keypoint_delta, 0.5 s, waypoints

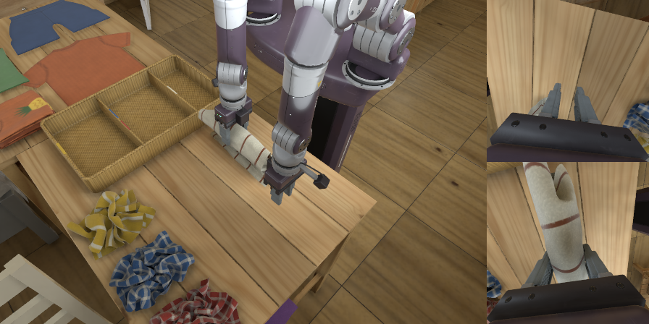R -29 713 650, 0 100 0, 73 0 68, 56. L 94 715 445, 0 100 0, -73 -1 -69, 28. Base. Camera 831, 0 79 61, 100 1 0

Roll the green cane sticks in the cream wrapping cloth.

R460460460504500504496500496 L500500500 B500500500
